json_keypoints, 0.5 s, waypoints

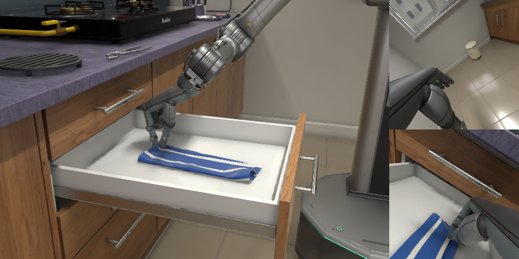R 446 -668 600, 10 -3 -99, 3 -100 3, 0, tips 17 46 149, 19 63 150, 8 53 76, -12 51 68, -26 49 62. L 729 265 913, 0 0 -100, -100 0 0, 114, tips 18 13 147, 25 -124 148, 5 -125 149, -15 -125 145, -33 -123 122. Camera 1328 -280 998, -89 -29 -35, -31 95 1
{"right": {"points": [433.2, -664.3, 719.0, 445.4, -657.7, 599.4, 446.1, -677.6, 600.1], "thumb": [17.4, 45.8, 149.1], "index": [19.5, 62.9, 149.9], "middle": [7.5, 52.9, 75.8], "ring": [-12.2, 50.8, 67.9], "little": [-26.2, 49.1, 61.6]}, "left": {"points": [728.9, 264.5, 1032.9, 661.5, 264.8, 913.0, 795.7, 264.7, 912.7], "thumb": [17.9, 12.6, 147.0], "index": [25.1, -124.1, 148.4], "middle": [4.8, -124.5, 149.1], "ring": [-14.9, -125.3, 144.6], "little": [-33.4, -123.0, 122.4]}}

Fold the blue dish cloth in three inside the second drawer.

{"right": {"points": [433.6, -644.2, 719.6, 446.9, -658.4, 600.2, 447.9, -688.5, 607.9], "thumb": [18.1, 34.9, 147.5], "index": [18.3, 75.8, 148.8], "middle": [7.5, 52.1, 87.9], "ring": [-11.6, 48.0, 75.3], "little": [-25.7, 46.9, 69.6]}, "left": {"points": [728.8, 264.5, 1032.8, 661.6, 264.7, 912.9, 795.8, 264.7, 912.8]}}
